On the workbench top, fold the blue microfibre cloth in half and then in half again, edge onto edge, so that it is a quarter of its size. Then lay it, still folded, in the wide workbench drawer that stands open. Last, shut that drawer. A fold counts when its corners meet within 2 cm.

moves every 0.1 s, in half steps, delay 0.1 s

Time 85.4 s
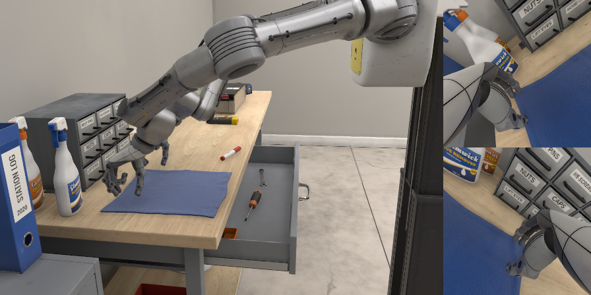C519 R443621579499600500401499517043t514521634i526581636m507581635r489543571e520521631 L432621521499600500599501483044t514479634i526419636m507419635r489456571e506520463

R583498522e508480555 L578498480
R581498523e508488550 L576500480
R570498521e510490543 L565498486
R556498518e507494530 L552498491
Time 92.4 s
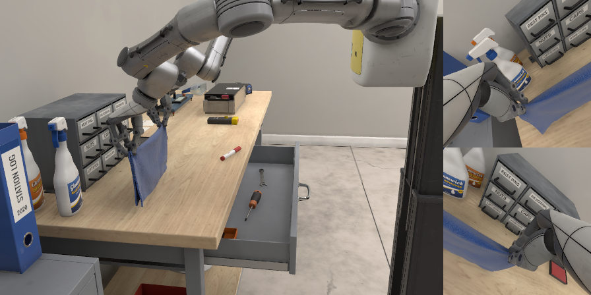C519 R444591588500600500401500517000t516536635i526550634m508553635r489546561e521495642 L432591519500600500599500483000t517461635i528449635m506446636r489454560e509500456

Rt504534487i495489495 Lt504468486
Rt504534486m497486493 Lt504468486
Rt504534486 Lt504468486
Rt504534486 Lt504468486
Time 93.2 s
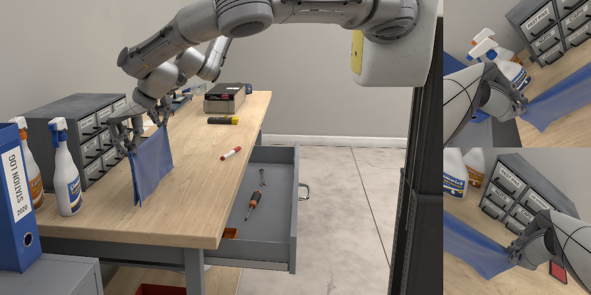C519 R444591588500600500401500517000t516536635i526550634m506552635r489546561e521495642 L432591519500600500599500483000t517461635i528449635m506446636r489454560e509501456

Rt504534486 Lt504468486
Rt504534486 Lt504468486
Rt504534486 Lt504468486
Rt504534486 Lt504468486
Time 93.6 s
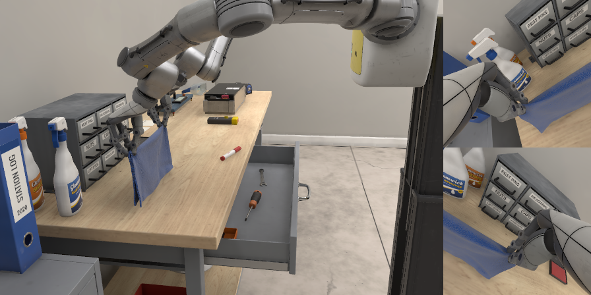C519 R444591588500600500401500517000t516536635i526550634m506552635r489546561e521495642 L432591519500600500599500483000t517461635i528449635m506446636r489454560e509501456

R506506500t504534486 L506504500t504468486
R515520499t504534486 L515520499t504468486
R529534498t504534486 L529534498t504468486
R547540493t504534486 L547540495t504468486
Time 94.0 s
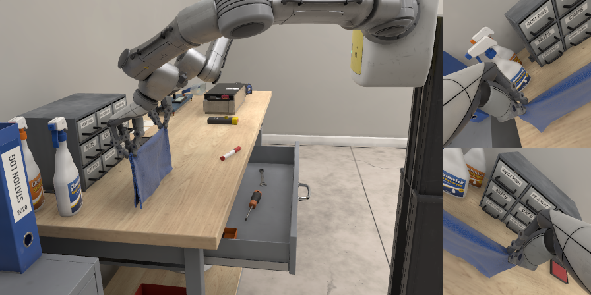C519 R446594587500600500401500517000t516536635i526550634m506552635r489546561e521498643 L434595519500600500599500483000t517461635i528449635m506446636r489454560e509502455

R561540492t504534486e502526510 L563538491t504468486
R569536489t504534486e501522508 L569534489t504468486
R571534491t504534486e501524508 L570534489t504468486
R567538492t504534486 L569538489t504468486
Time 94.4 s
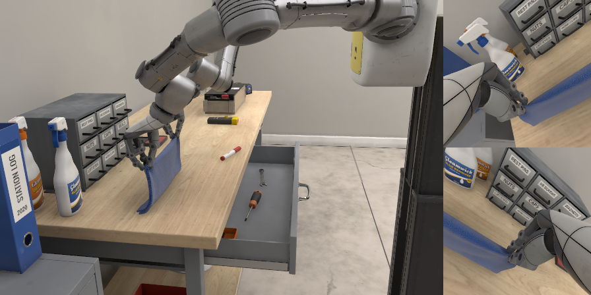C519 R458603585500600500401500517000t516536635i526550634m506552635r489546561e522503646 L446603517500600500599500483000t517461635i528449635m506446636r489454560e512505450

R563544491t504534486 L566542493t504468486
R561548492t504534486e503540501 L559546493t504468486
R559550493t504534486e500540496 L559548491t504468486
R559548491t504534486 L561548492t504468486
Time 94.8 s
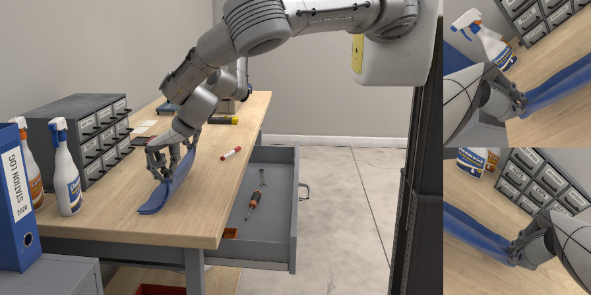C519 R472613583500600500401500517000t516536635i526550634m506552635r489546561e523510647 L460613515500600500599500483000t517461635i528449635m506446636r489454560e515511446

R560550490t504534486 L563550491t504468486
R560546490t504534486 L559546493t504468486
R559544491t504534486e504540494 L557542492t504468486
R549534494t504534486 L549532494t504468486
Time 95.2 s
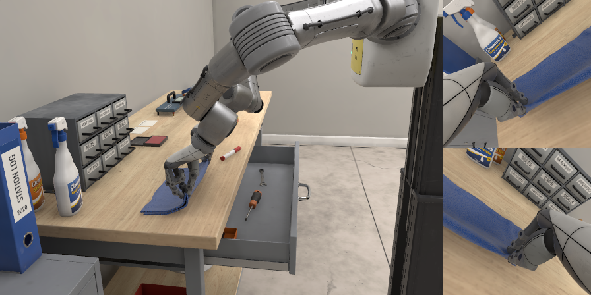C519 R483623581500600500401500517000t516536635i526550634m506552635r489546561e524520647 L471623513500600500599500483000t517461635i528449635m506446636r489454560e519518442

R538524494t504534486 L538524494t504468486
R531518497t504534486 L531518497t504468486
R521512499t504534486 L523510498t504468486
Rt504534486 Lt504468486
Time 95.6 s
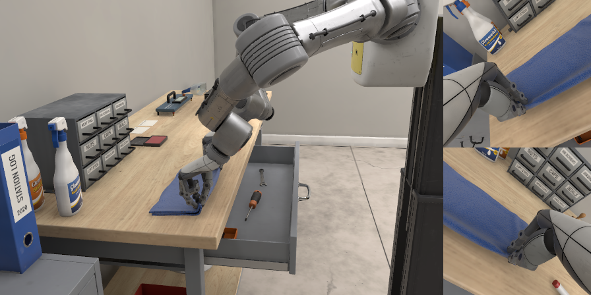C519 R491628579500600500401500517000t516536635i526550634m506552635r489546561e524525646 L479628512500600500599500483000t517461635i528449635m506446636r489454560e521522441

R504498500t504534486 L504500500t504468486
R503498501t504534486 Lt504468486
Rt504534486 Lt504468486
Rt504534486 Lt504468486
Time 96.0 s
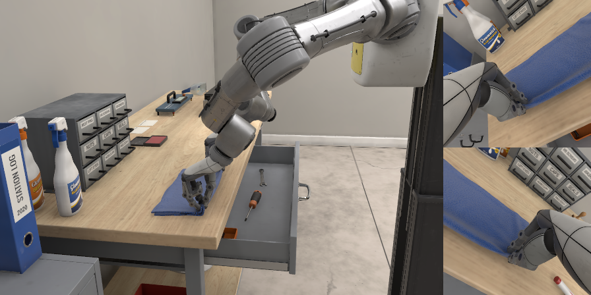C519 R491628579500600500401500517000t516536635i526550634m506552635r489546561e524525646 L479628511500600500599500483000t517461635i528449635m506446636r489454560e521522441

Rt504534486 Lt504468487i493512495
Rt503525490i497497498m500495495r500499502 Lt501483495i497501500m501501498r500500502
Rt500504497i500513502m501513500r500499506 Lt495518502i501470505m502469503r500501506
Rt498486499i500525502m501525500r500496508 Lt493544499i499444501m501451501r500504508
Rt497481500i500527500m500522500r500497508 Lt492550498i498445498m499447499r500503508
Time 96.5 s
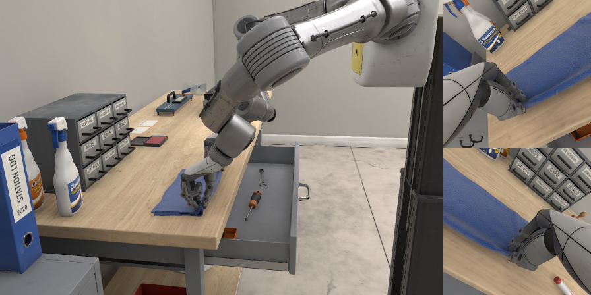C519 R491628579500600500401500517019t516533634i526567636m507569635r489544567e524525646 L479628511500600500599500483060t512486637i529410639m508410639r489457567e521522441

Rt497481500m500519500r500499505 Lt495536496i497467496m499468497r500501506
Rt499492500i499510499m500508500 Li498488497m499486497
Rt500499500i499503500m500503500r500501501
hold
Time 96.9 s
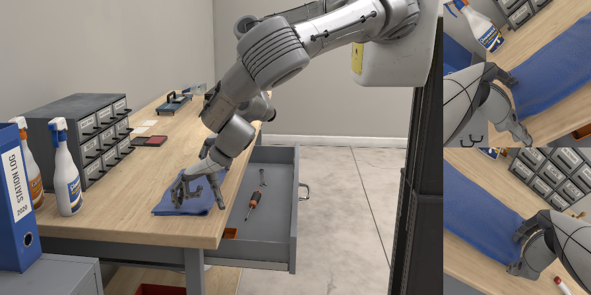C519 R491628579500600500401500517045t514520634i525581635m507581635r489544571e524525646 L479628511500600500599500483104t509510633i526388635m507387635r489456571e521522441

hold
Ri500499500
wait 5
R503496501 L503496501
R503486501 L503486501
R503472501e496478501 L503474501
R502456499500496500500e494462500 L504456500
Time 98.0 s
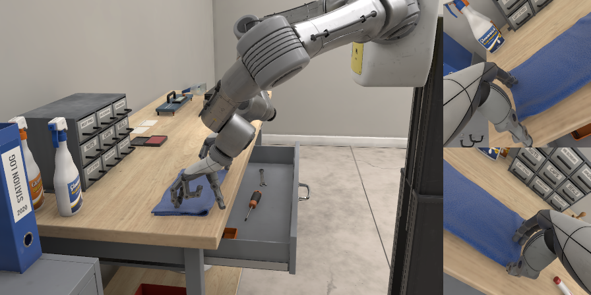C519 R491626579500600500401500517044t514521634i525581636m507581635r489544571e524523647 L479627511500600500599500483104t509511633i526388635m507387635r489456571e521520440

R500444496500492500500e493452505 L507444497
R495446487500482500500e495450508 L520434480501502504500
R490458480500470500500e496454506 L538432458500504506500
R486470475500464500500 L553448437502506510500
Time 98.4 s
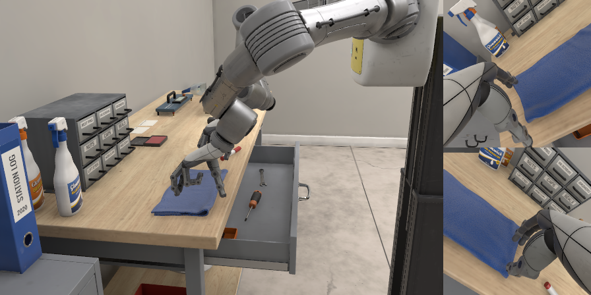C519 R490616577500600500400500507044t514521634i525581636m507581635r489544571e523513647 L482615508498600501598502482104t509511633i526388635m507387635r489456571e526511433

R486482475500462500500 L561470428502508512500
R490492478500468500500 L557486436503506509500
R492498484498476501500 L547490448502504506500e569494451
R491500486498478501500 L542492457502504506500e588518444
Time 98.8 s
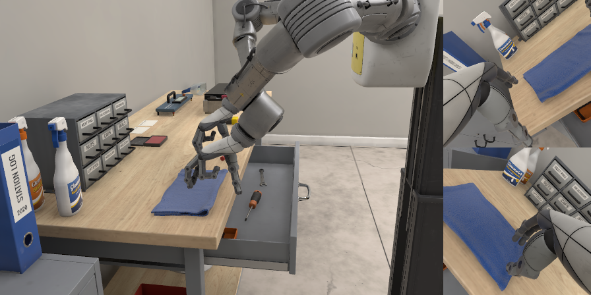C519 R487613572500600501402500483044t514521634i525580636m507581635r489544571e523510647 L493609495491600503597510478104t509511633i526388635m507387635r489456571e542506421

R491500488499478498500 L540492457502504506500e602528443
R495498487500480500500 L539490456503504507500
R494500485498480501500 L536490454503504507500
R495502487498480501500e497498491 L538492458501504508500e600522465
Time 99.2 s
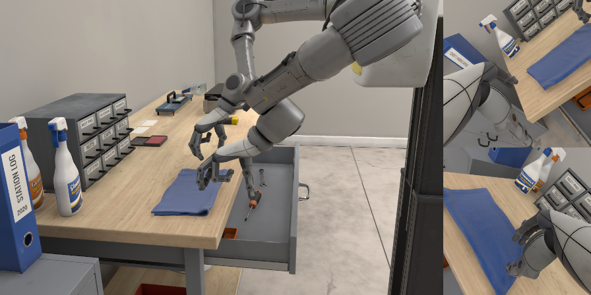C519 R485614568500600500406500466044t514521634i525581636m507581635r489544571e522509647 L501607484486599505596515475104t509511633i526388635m507387635r489456571e562509411

R491502488498480501500e496496489 L538492458501504508500e608526468
R493500488500480500500e497498491 L539492456503504507500e606518475
R495500487500480500500e497502493 L538492454503504507500e601508479
R492500484498476501500e497502491 L538492454501504508500e597506485
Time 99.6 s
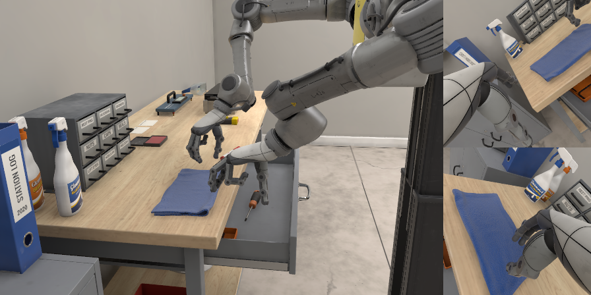C519 R483614566500600500411500454044t514521634i525580636m507581635r489544571e522508645 L507605477482598506594519472104t509511633i526388635m507387635r489456571e583511406

R489502481498470501500 L540492453501504508500e591502492
R485502478500466500500 L539492456503504507500e585496494
R486502475500464500500 L532494465502502506500e569498496
R486502475500464500500 L523496475501500504500e545502500
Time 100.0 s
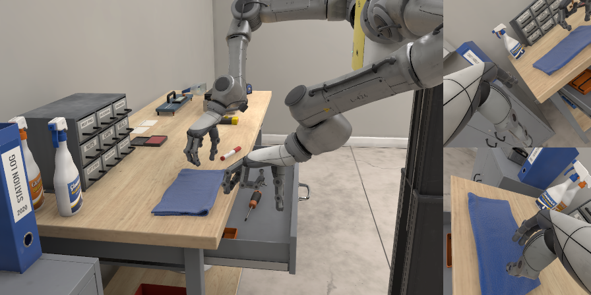C519 R480615561500600501424500435044t514521634i525581636m507581635r489544571e521508641 L515604467477597508592525469104t509511633i526388635m507387635r489456571e601510404

R486502475498462501500 L510498488
R484502474498462501500 L505498496
R485502476500464500500
R486502475500464500500
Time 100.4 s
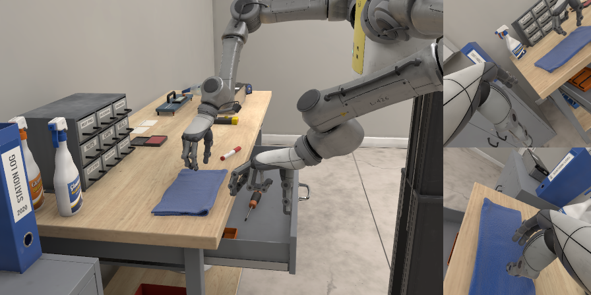C519 R476616554500600501448500415044t514521634i525581636m507581635r489544571e520509635 L517603465476597508592526469104t509511633i526388635m507387635r489456571e604510404

R486502473498464501500
R488502474498464501500
R490500480500470500500
R493500486500478500500
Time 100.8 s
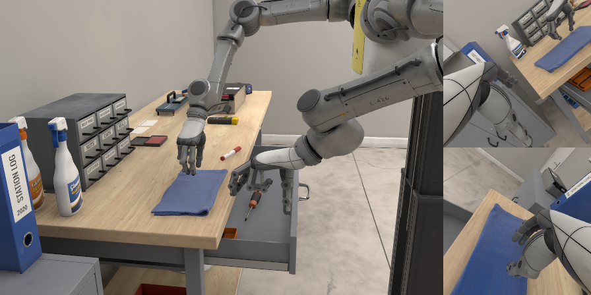C519 R473617549500600500471500404044t514521634i525580636m507581635r489544571e519511628 L517603464476597508592526469104t509511633i526388635m507387635r489456571e604510404

R494500489500484500500
R498500494500488500500
hold
hold
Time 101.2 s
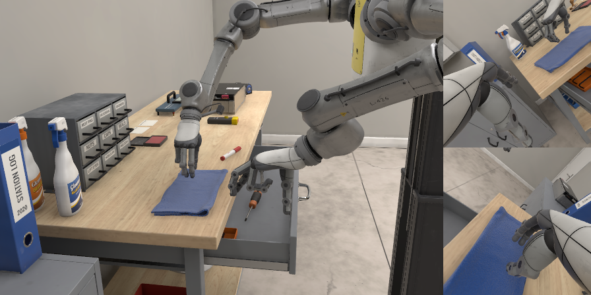C519 R472617547500600500480500402044t514521634i525581636m507581635r489544571e518513624 L517603464476597508592526469104t509511633i526388635m507387635r489456571e604510404

R502514499
R501532497
R503546497500502500500
R504550499
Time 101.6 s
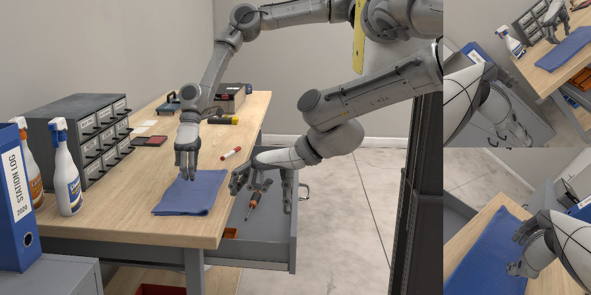C519 R472622547500600500479500402044t514521634i525581636m507581635r489544571e519519623 L517603464476597508592526469104t509511633i526388635m507387635r489456571e604510404

R504542500498502501500
R503530501
R503520503
R503514503
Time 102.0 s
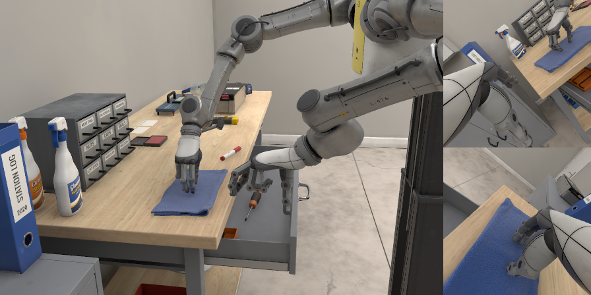C519 R472631546500600500478500402044t514521634i525581636m507581635r489544571e520526622 L517603465476597508592526469104t509511633i526388635m507387635r489456571e604510404

R503506501
hold
Rm500500501 L501498502
hold
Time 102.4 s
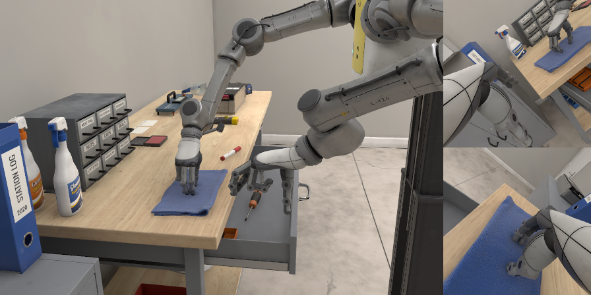C519 R472631546500600499478499402043t514521634i525580635m507581635r489544571e521527622 L517603464476597508592526469104t509511633i526388635m507387635r489456571e604510404

Rt500502500i500498500m500499501
R502504499t501505500i500495500m500496500
R501504497t501508500i500492500m500493500
R503504497t502511500i500489500m500490500
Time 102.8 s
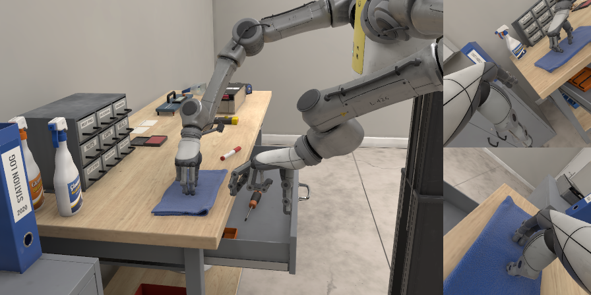C519 R472631546500600499478499402040t514522634i525578636m507579635r489544571e521527621 L517603465476597508592526469104t509511633i526388635m507387635r489456571e604510404

R503504497t502512500i500488500m500489500
R502504495t502511500i500488500m500488500
R502504495t502510500i500494500m500495500
R503504497t501505500i500495500m500495500
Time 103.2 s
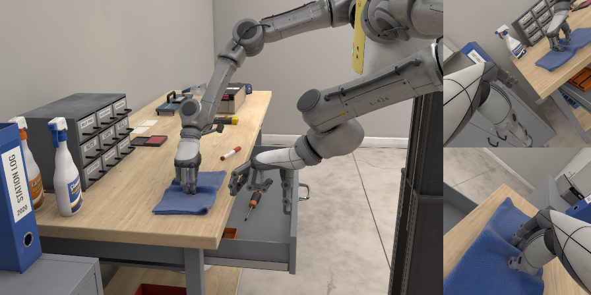C519 R472631544500600499478499402016t516533635i526565636m507566636r489544571e521527619 L517603464476597508592526469104t509511633i526388635m507387635r489456571e604510404

R503504497t500502499i500497499m500499499
R502504495t501510497i499493498m499494498r500500499
R502504495t502518494i499491497m499492497r500500497
R502504495t502522493i498490497m499490497
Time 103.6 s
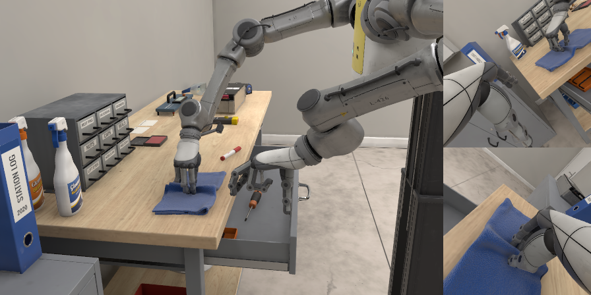C519 R471631543500600500478500402010t516535634i525561635m507563634r489544571e521527618 L517603465476597508592526469104t509511633i526388635m507387635r489456571e604510404

R502502495t502521493r500500497
R502502495t502519493r500500497
Rt502517495m500495498r500500497
R501502497t501514495i499495498m500496498r500500497
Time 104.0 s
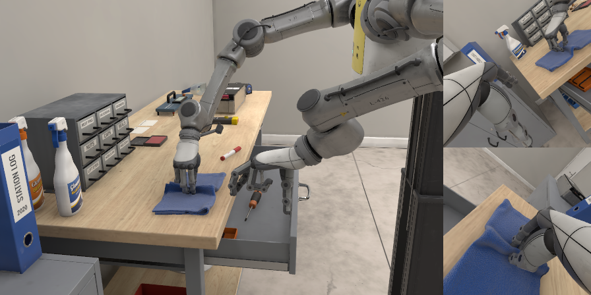C519 R471631542500600500478500402005t516537634i525558635m506559634r489544566e521528617 L517603465476597508592526469104t509511633i526388635m507387635r489456571e604510404

R502502499t501512497i500496499m500497499r500501497
Rt501510497i500497499m500498499r500501497
Rt501508498m500499500r500501497
Rt501506499i500499500r500501498
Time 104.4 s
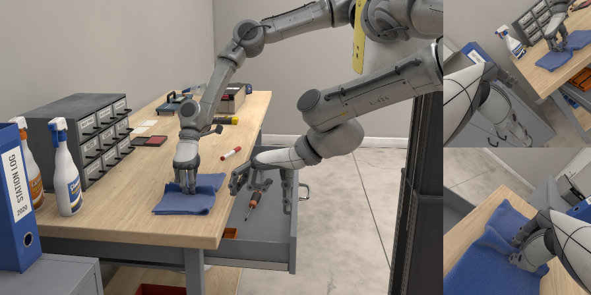C519 R471631542500600500478500402006t516537634i525558635m506560634r489545562e521528617 L517603464476597508592526469104t509511633i526388635m507387635r489456571e604510404

R503494503t500505499m500500501r500501501
R503484503t500504499r500500503
R503470501r500499504
R504456500r500499504
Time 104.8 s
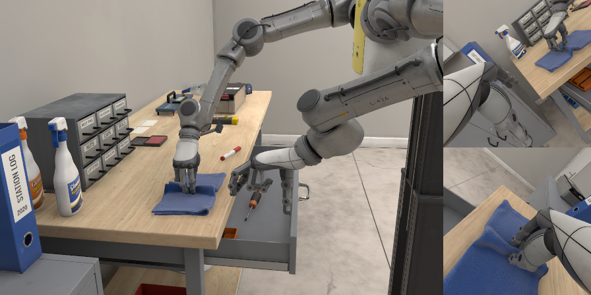C519 R471630542500600500478500402008t516536635i526560636m507561635r489545564e520525618 L517603464476597508592526469104t509511633i526388635m507387635r489456571e604510404

R505440502r500499503
R505428502t500503500i500499500r500499503
R505416502500502500500
R507410502m500499500r500500502
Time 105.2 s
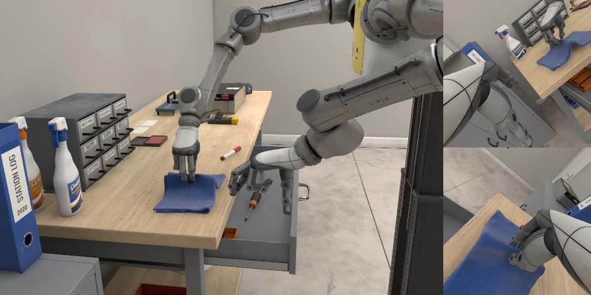C519 R471617542500600500478500402008t516536635i526560636m507561635r489544568e518511621 L517603465476597508592526469104t509511633i526388635m507387635r489456571e604510404

R511408502501504497500t501504499i499498499
R516410503503508497500i499497499m500498499
R523420504502516495500m500498499r500500501
R529434504504524492500
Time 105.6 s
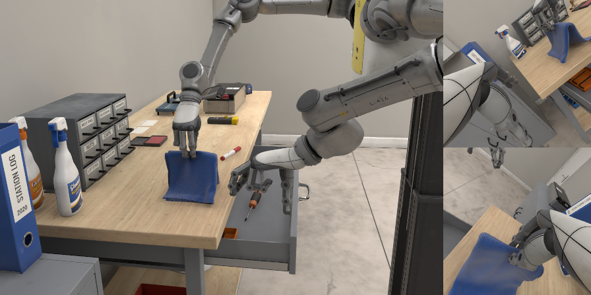C519 R474598542500600501473501404008t516536635i526559636m507561636r489544569e518492622 L517603465476597508592526469104t509511633i526388635m507387635r489456571e604510404

R534454505505532492500
R536470504505536492500
R534484505505536492500
R531488503505536492500
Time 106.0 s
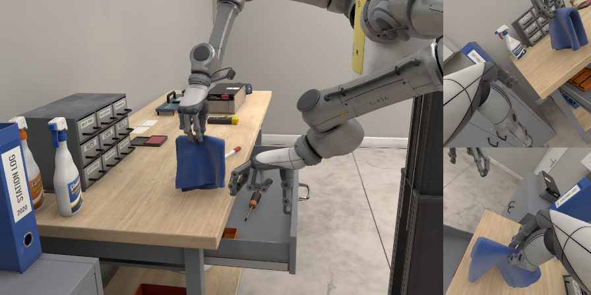C519 R480590543507600503451506413008t516536635i526559636m507561636r489544570e521478620 L517603464476597508592526469104t509511633i526388635m507387635r489456571e604510404

R531492503505536492500
R532494505507536491500
R532498505507536491500
R531498503505536492500
